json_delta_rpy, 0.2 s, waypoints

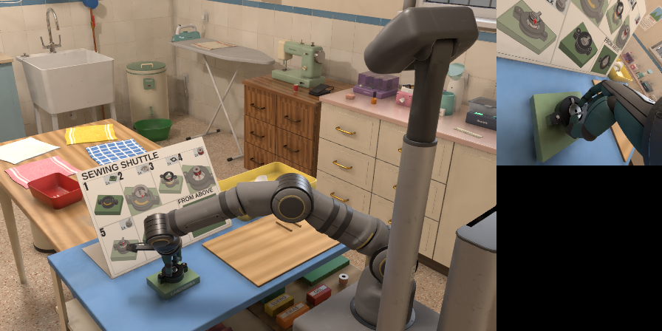R 498 306 45, -1 0 -100, 64 -77 -1, 11, tips 14 22 91, 15 54 92, 5 38 54. Base. Camera -454 842 833, 70 -58 -41, -64 -77 0

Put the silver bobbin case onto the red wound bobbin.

{"arm": {"position": {"x": -0.8, "y": 0.2, "z": -0.6}, "grip": 0.00, "thumb": {"thumb_x": 0.0, "thumb_y": 1.0, "thumb_z": 0.0}, "index": {"index_x": 0.0, "index_y": -1.0, "index_z": 0.0}, "middle": {"middle_x": 0.0, "middle_y": 0.0, "middle_z": -1.0}}, "base": {"forward": 0.1, "left": -0.2, "turn_left": 0.0}}
